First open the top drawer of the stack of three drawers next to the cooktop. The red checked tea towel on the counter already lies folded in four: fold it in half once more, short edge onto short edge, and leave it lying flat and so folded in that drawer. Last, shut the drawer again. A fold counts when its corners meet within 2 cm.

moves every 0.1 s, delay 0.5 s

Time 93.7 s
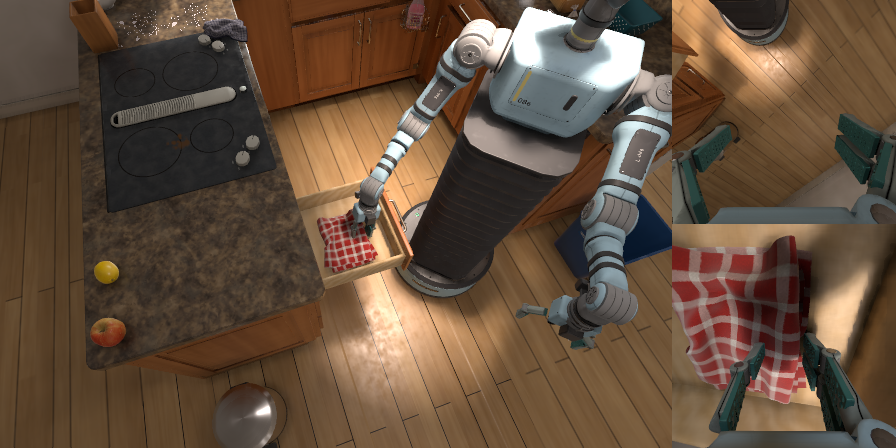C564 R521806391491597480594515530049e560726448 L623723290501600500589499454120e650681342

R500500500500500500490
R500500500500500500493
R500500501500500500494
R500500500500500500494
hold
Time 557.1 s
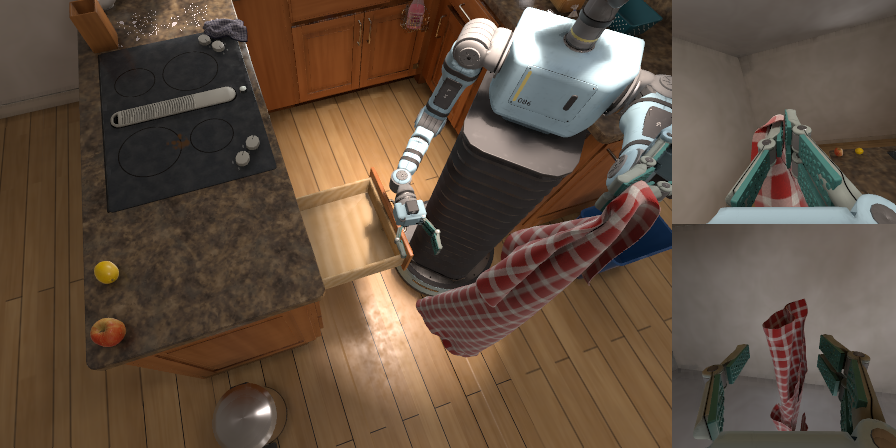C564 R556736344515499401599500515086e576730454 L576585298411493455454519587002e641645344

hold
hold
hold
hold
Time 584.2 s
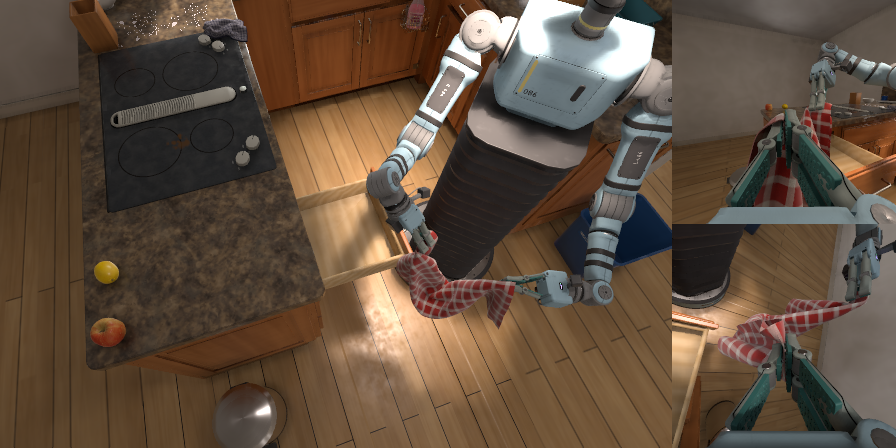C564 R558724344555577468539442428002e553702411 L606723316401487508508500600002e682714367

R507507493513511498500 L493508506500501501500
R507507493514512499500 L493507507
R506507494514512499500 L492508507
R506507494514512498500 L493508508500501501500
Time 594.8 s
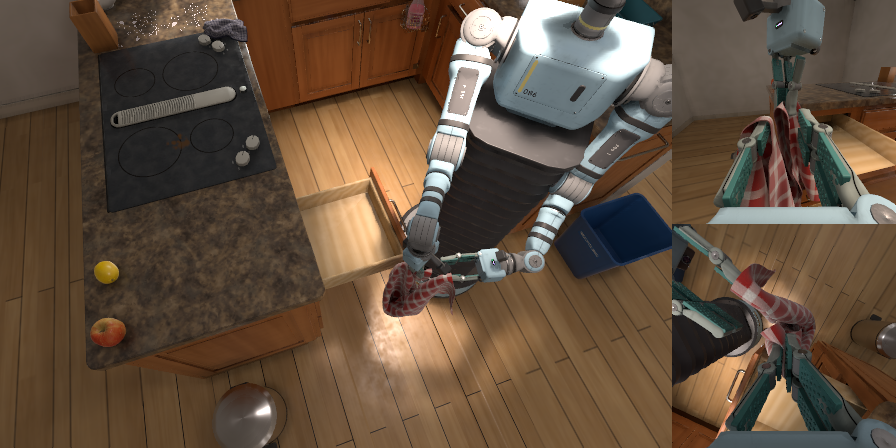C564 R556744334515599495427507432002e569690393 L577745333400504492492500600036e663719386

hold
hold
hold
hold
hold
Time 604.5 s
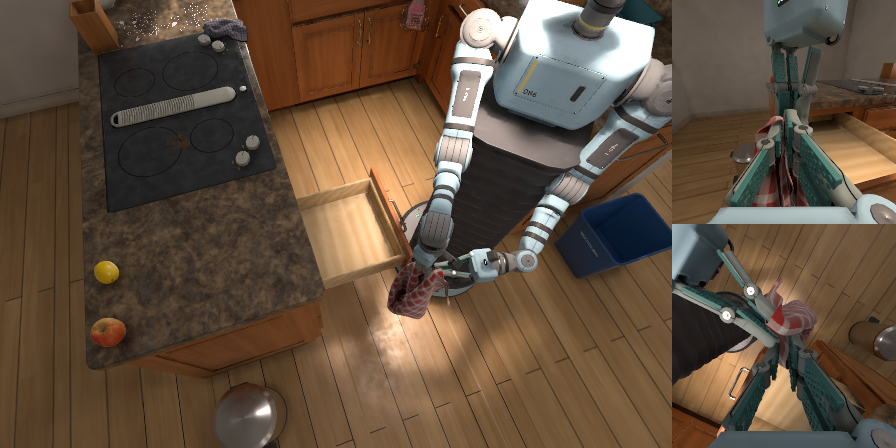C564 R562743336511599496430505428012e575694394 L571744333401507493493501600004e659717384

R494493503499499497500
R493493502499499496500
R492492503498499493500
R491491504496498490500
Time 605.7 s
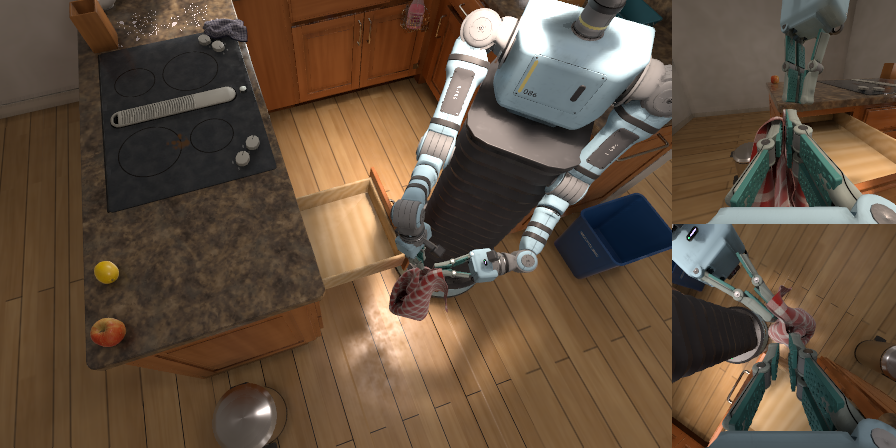C564 R554735339533594488435513425011e559693399 L571744333401507492492501600003e659717384

R472502505491503493500
R476501504493502494500
R486500502496501497500
hold
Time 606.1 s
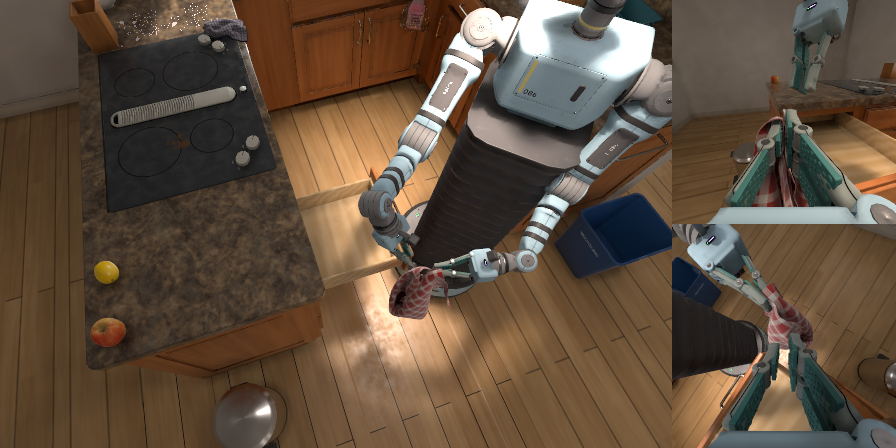C564 R545734341545587479438514423011e551692403 L571744333401507492492501600003e659717384

hold
hold
hold
hold
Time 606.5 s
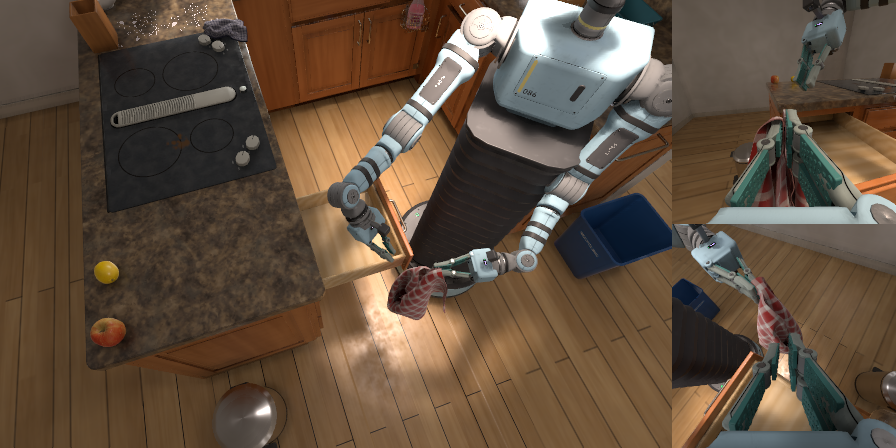C564 R533734343554577467437512424011e541686407 L571744333401507492492501600003e659717384

hold
hold
hold
hold
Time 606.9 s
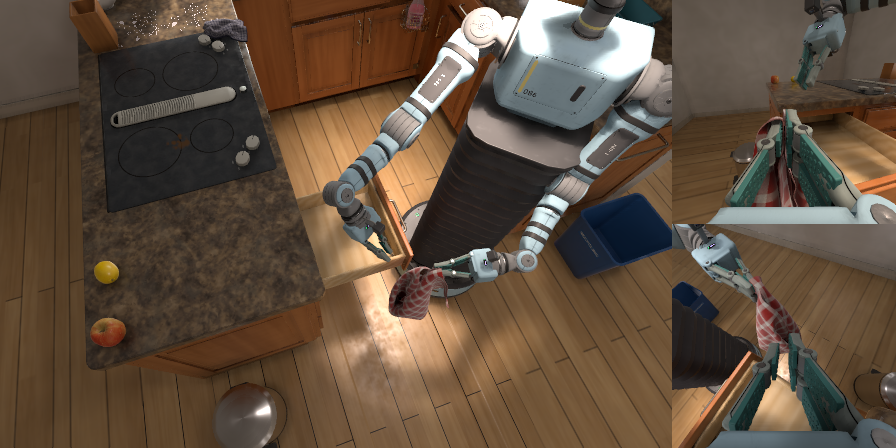C564 R532734343554577466436511424011e540685407 L571744333401507492492501600003e659717384

hold
hold
hold
hold
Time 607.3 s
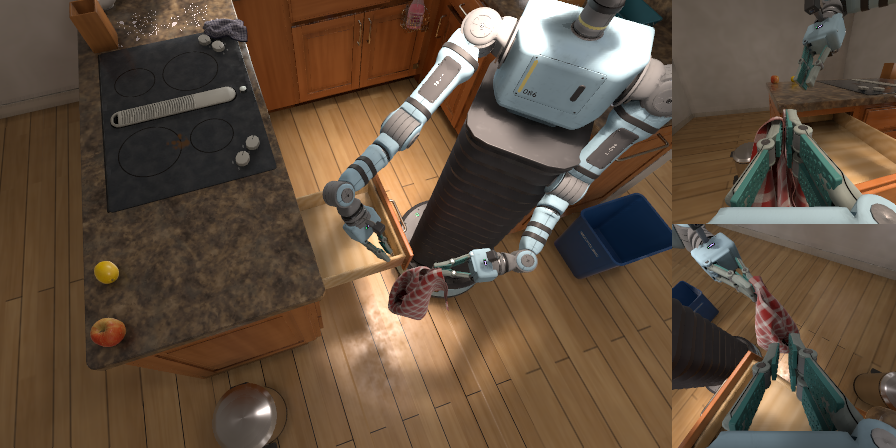C564 R532734343554577466436511424011e540686407 L571744333401507492492501600003e659717384

hold
hold
hold
hold
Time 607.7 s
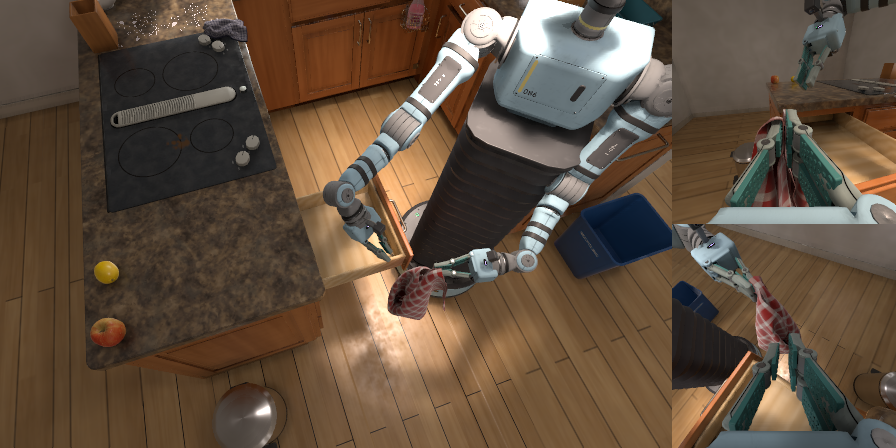C564 R532734343554577466436511424011e540686407 L571744333401507492492501600003e659717384

hold
hold
hold
hold
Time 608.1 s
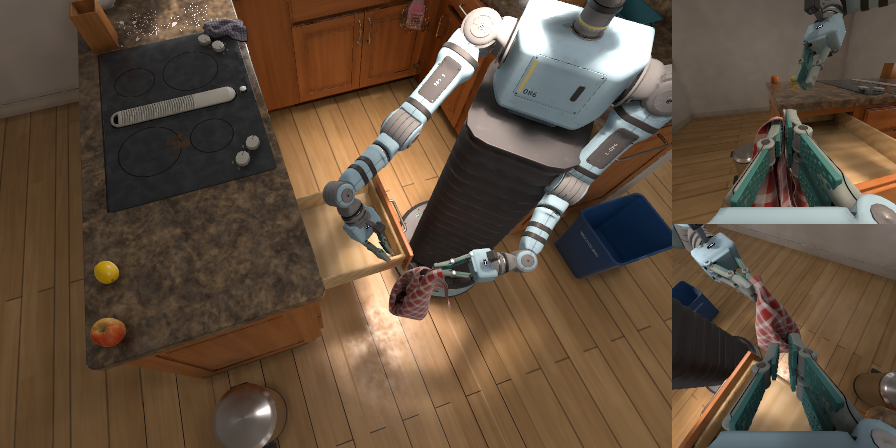C564 R532734343554577466436511424011e540686407 L571744333401507492492501600003e659717384

hold
hold
hold
hold
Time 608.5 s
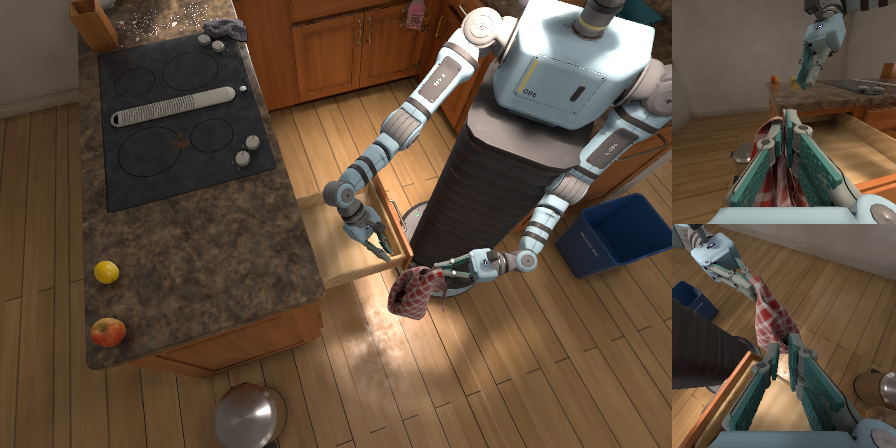C564 R532734343554577466436511424011e540686407 L571744333401507492492501600003e659717384

hold
hold
hold
hold
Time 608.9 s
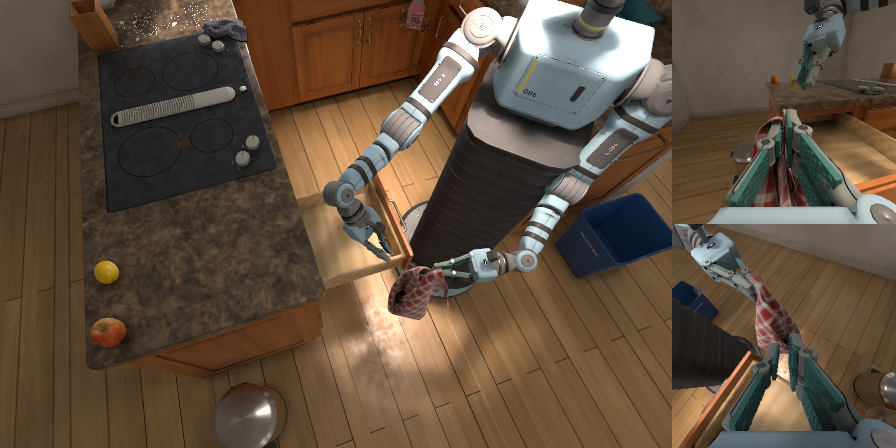C564 R532734343554577466436511424011e540686407 L571744333401507492492501600003e659717384

hold
hold
hold
hold
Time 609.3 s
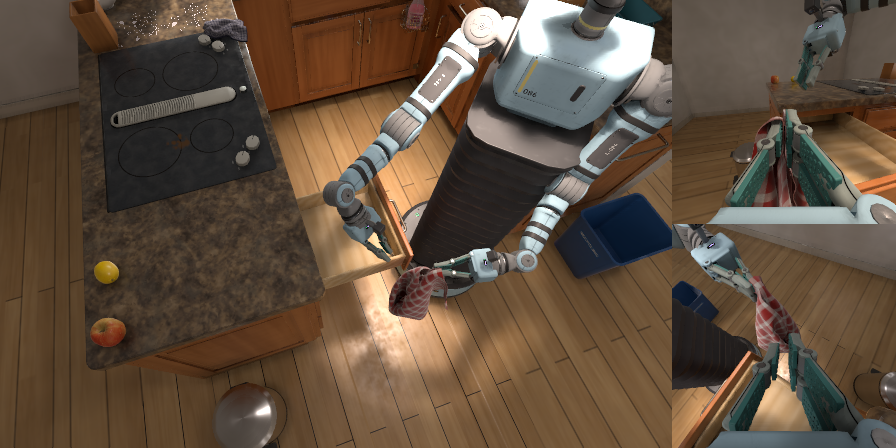C564 R532734343554577466436511424011e540686407 L571744333401507492492501600003e659717384

hold
hold
hold
R500498499497497501539 L502487501500502500500
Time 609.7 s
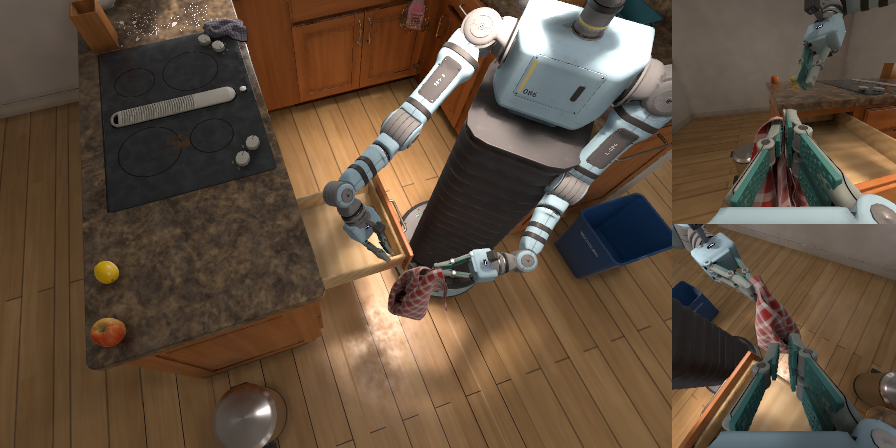C564 R532734343554577466436511424011e540686407 L571744333401507492492501600003e659717384

R500497499493493504500 L503475502500505500500
R500496500491491506500 L504469502500506500500
R500495501490490506500 L505466501500507501500
R500495500489489506500 L505466500500507501500
R500496500489489506500 L505467500500507501500
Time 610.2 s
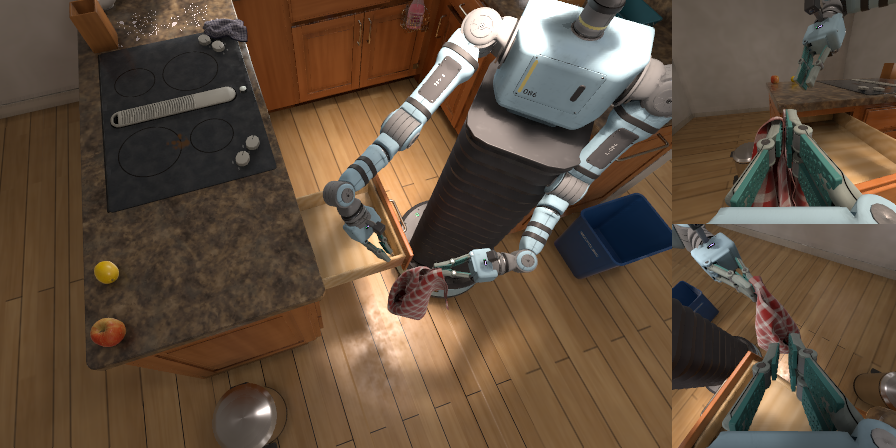C564 R532734343554577466436511424011e540686407 L571744333401507492492501600003e659717384

R500496499490489506500 L505468501500507501500
R501495499490489506500 L505468502500508501500
R502494499489489506500 L505467503500508501500
R503495499489489506500 L505468505500508501500
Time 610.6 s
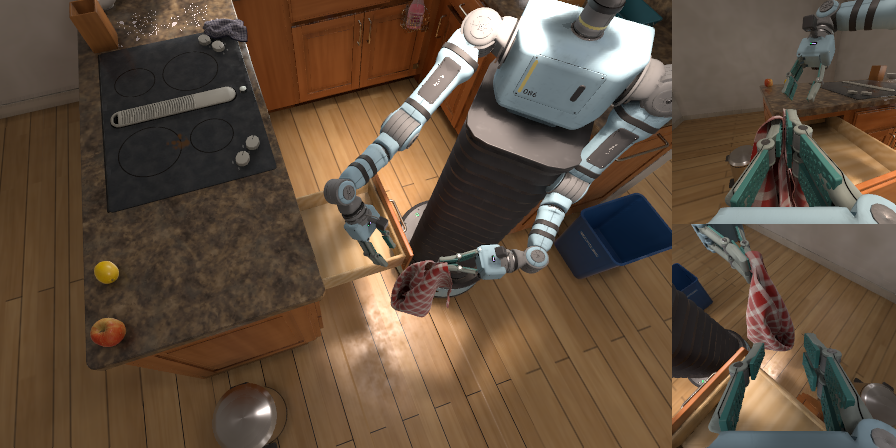C564 R532733343553577463446497416050e540688409 L573733333400508500500500600003e660718385

R504495498490489506500 L506471509500509501500
R505494497490488506500 L507474512500511501500
R506493496490488507500 L507476513500512501500
R507494495490489507500 L507477514500513501500
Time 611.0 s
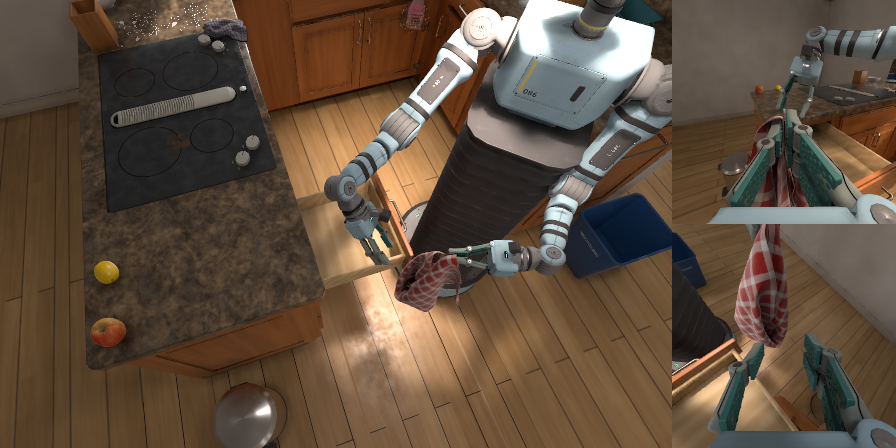C564 R532731343552576460461479410050e541690411 L575719334401508509509500600003e661717382

R508494495490489506500 L507478515500513500500
R508494495490489506500 L508478516500513500500
R509494495490488507500 L508479517500513500500
R510494495490489507500 L507479516500512501500
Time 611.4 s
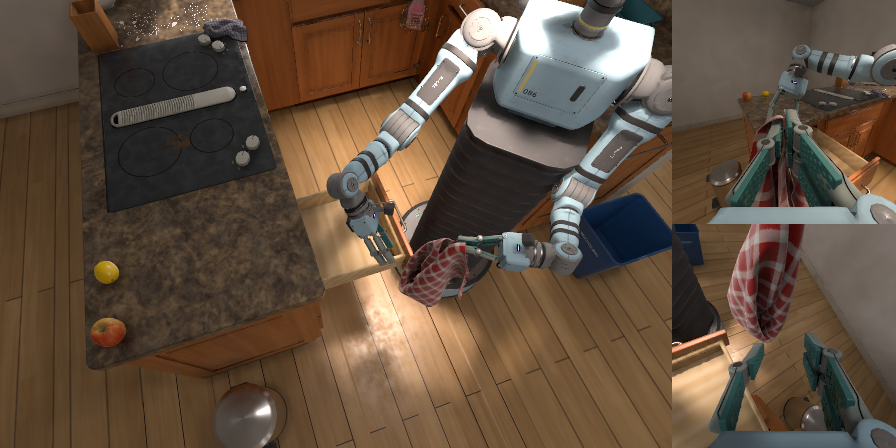C564 R533729342552574457479462410050e541692412 L577707337403508521521501598003e661716378

R510494495490489506500 L507479516501513500500
R509494494491489506500 L507480516501513500500
R507495495492490505500 L507481515500512501500
R506496496493492504500 L506482513500510501500
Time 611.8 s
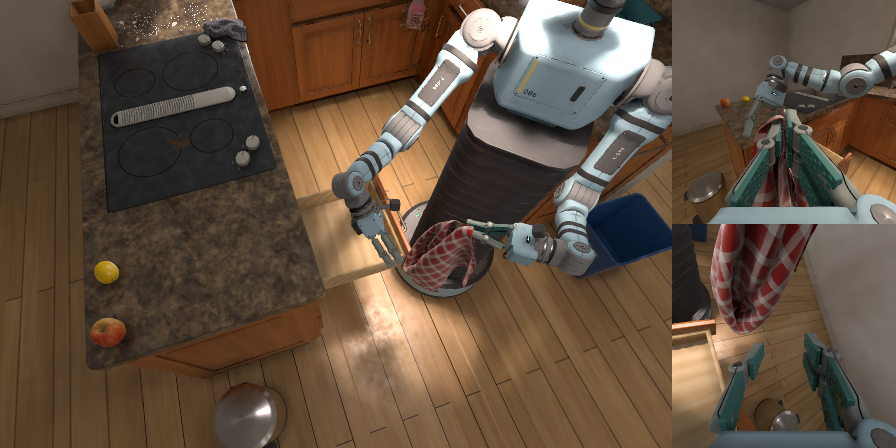C564 R536726340552573455499448415050e543694412 L580698343408508537538501593003e660713373

L504488509500507500500
R501499500499499501500
hold
hold
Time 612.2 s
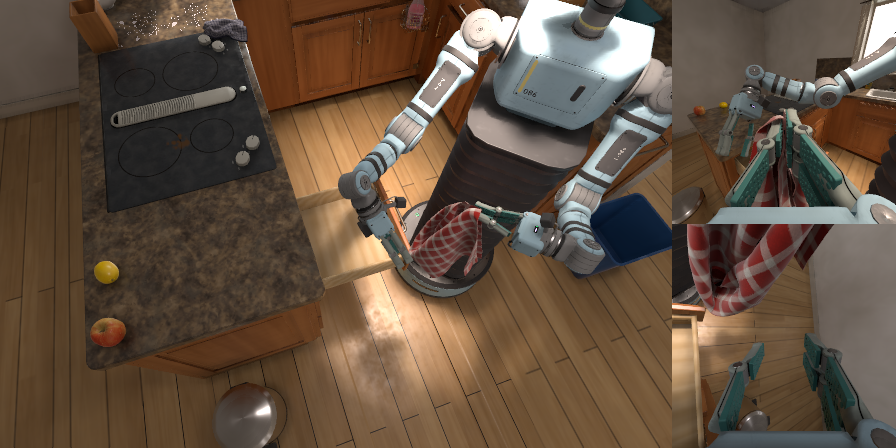C564 R540724337552571453518437424050e544695412 L583689350415508553553500585003e657710369

hold
hold
hold
hold
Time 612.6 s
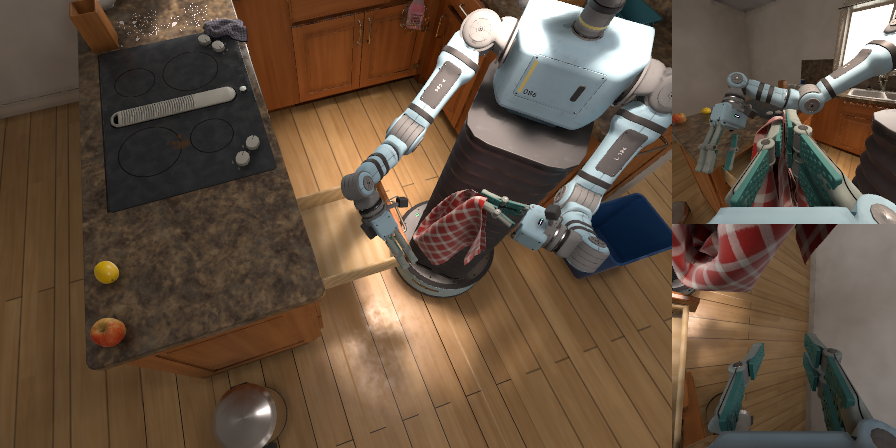C564 R542723336553571452526434430050e545695411 L584685354421508561561501579003e655708367

hold
hold
hold
hold
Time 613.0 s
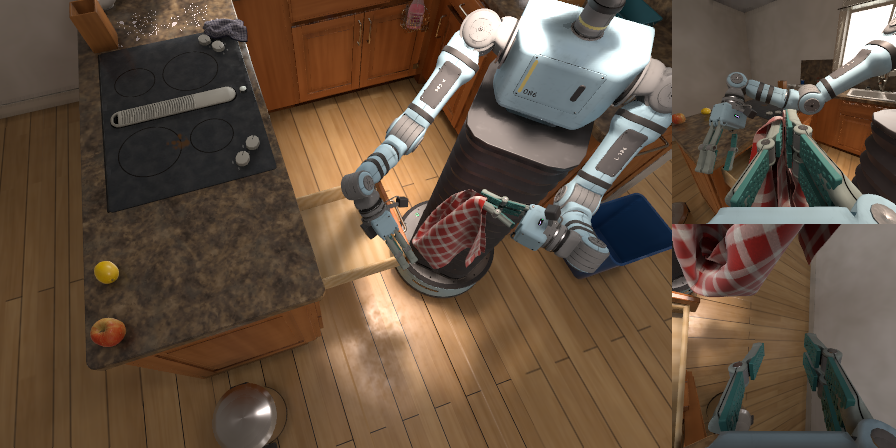C564 R542723336552571453526434430050e545695411 L584685354421507561561501579003e655708367

hold
hold
hold
hold
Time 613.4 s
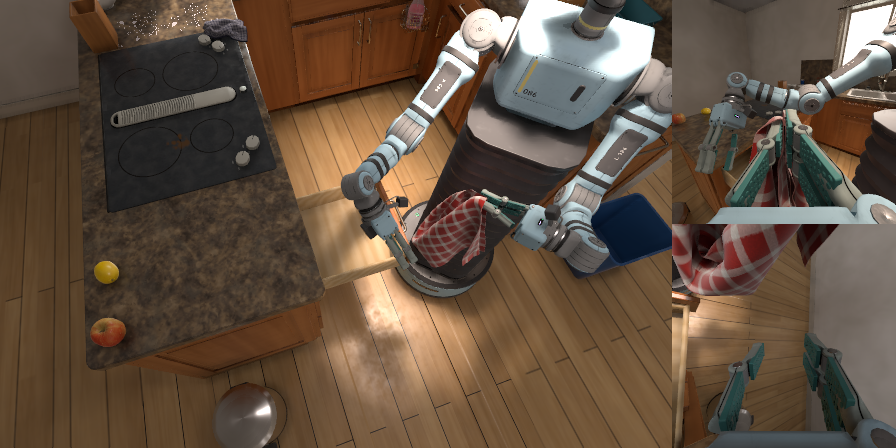C564 R542723336552571453526434430050e545695411 L584685354421507561561501579003e655708367

hold
hold
hold
hold
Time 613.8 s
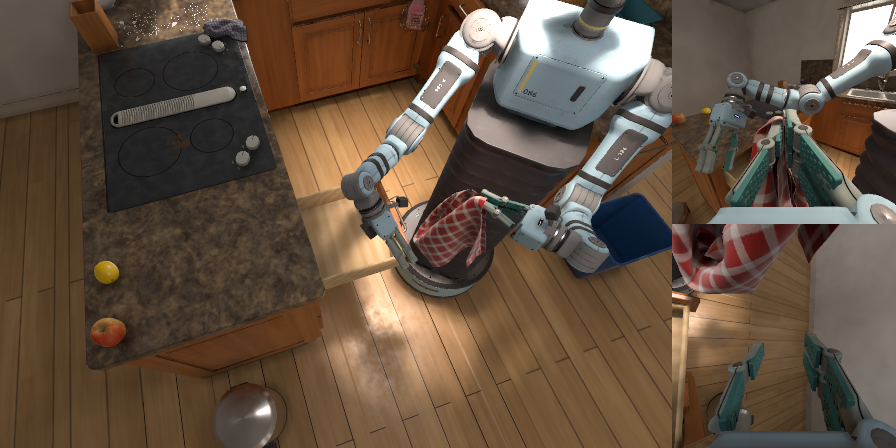C564 R542723336552571453526434430050e545695411 L584685354421507561561501579003e655708367

hold
hold
hold
hold
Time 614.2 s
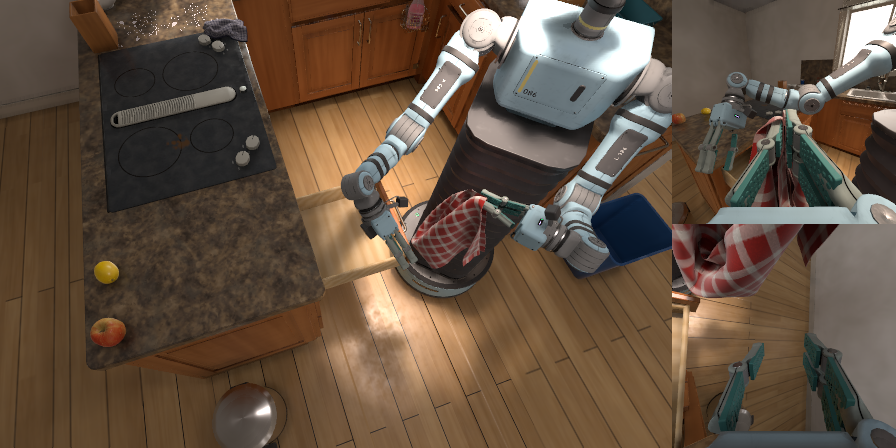C564 R542723336552571453526434430050e545695411 L584685354421507561561501579003e655708367

hold
hold
hold
hold
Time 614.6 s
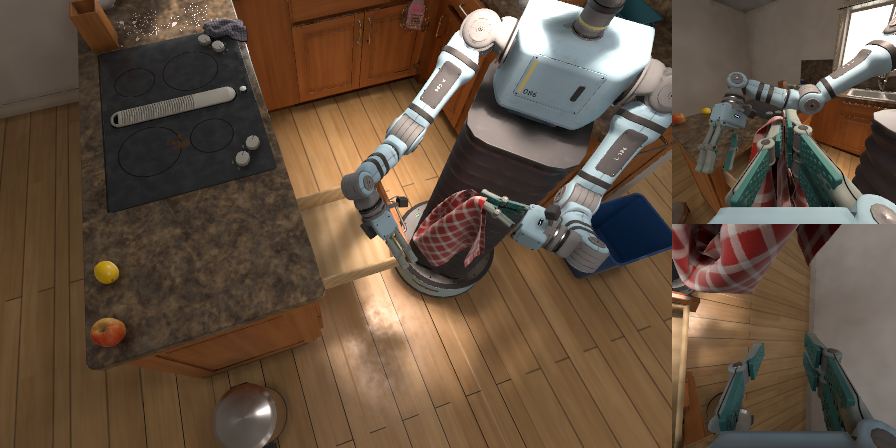C564 R542723336552571453526434430050e545695411 L584685354421507561561501579003e655708367

hold
hold
hold
hold
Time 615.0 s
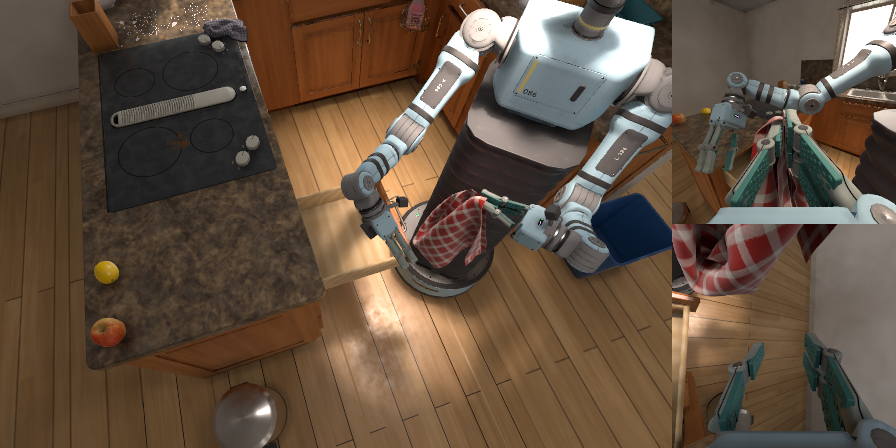C564 R542723336552571453526434430050e545695411 L584685354421507561561501579003e655708367

hold
hold
hold
hold
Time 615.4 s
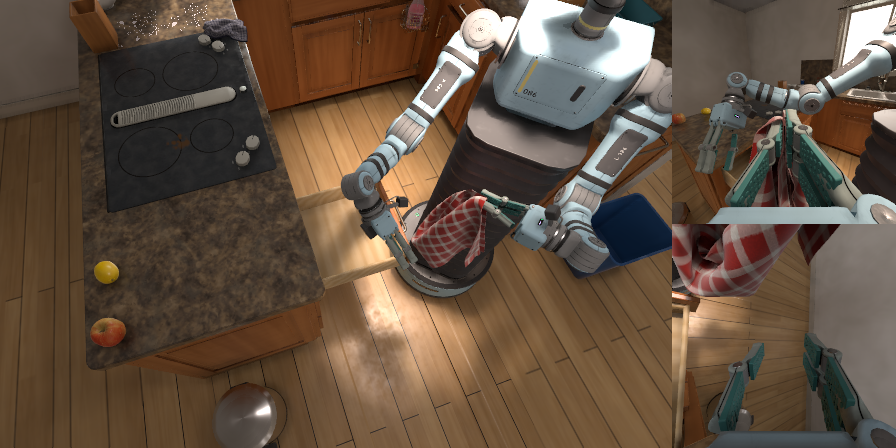C564 R542723336552571453526434430050e545695411 L584685354421507561561501579003e655708367

hold
hold
hold
hold
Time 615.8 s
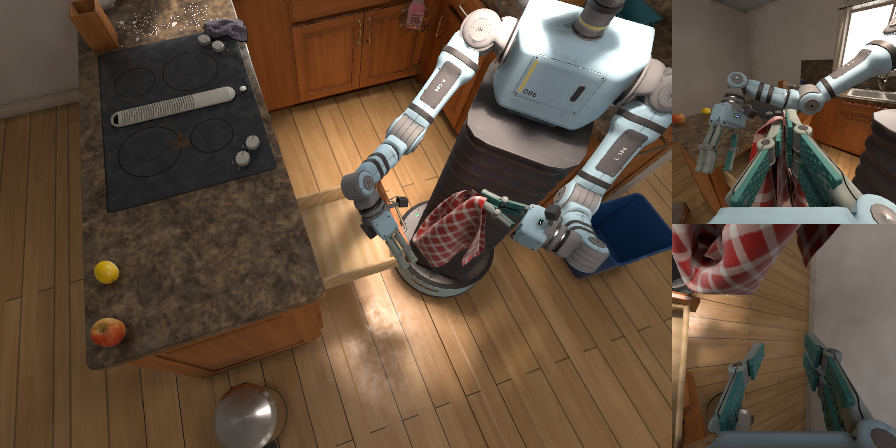C564 R542723336552571453526434430050e545695411 L584685354421507561561501579003e655708367

hold
hold
hold
hold
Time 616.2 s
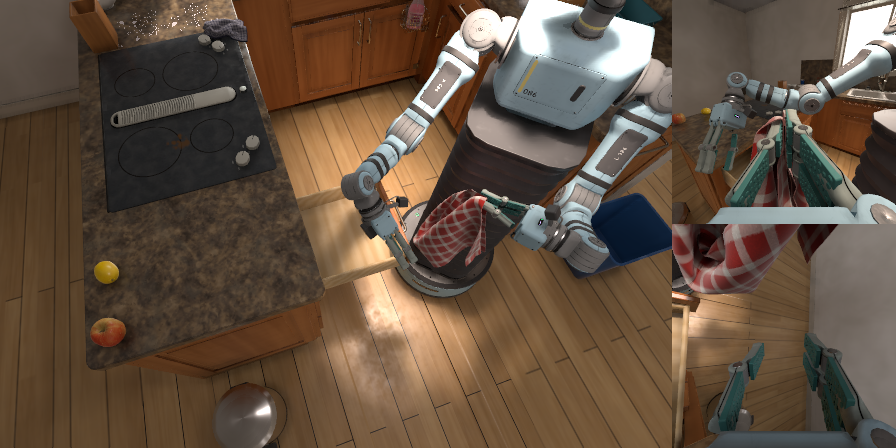C564 R542723336552571453526434430050e545695411 L584685354421507561561501579003e655708367

hold
hold
hold
hold
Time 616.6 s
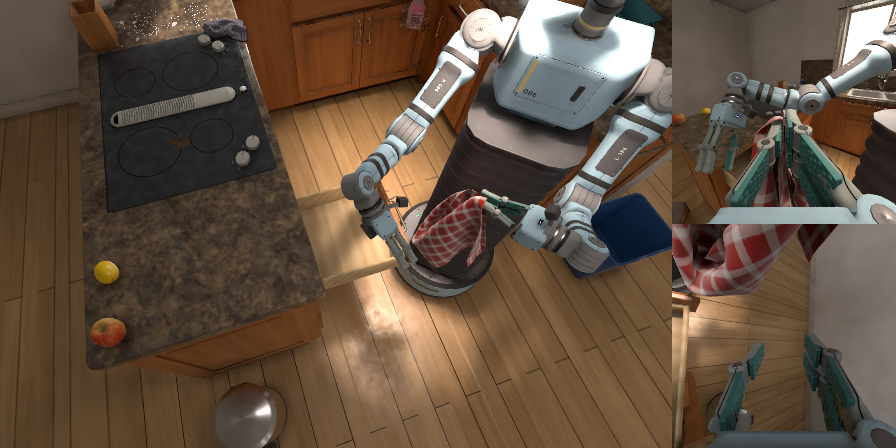C564 R542723336552571453526434430050e545695411 L584685354421507561561501579003e655708367

hold
hold
R501499500488484511500
R501499500476468522500
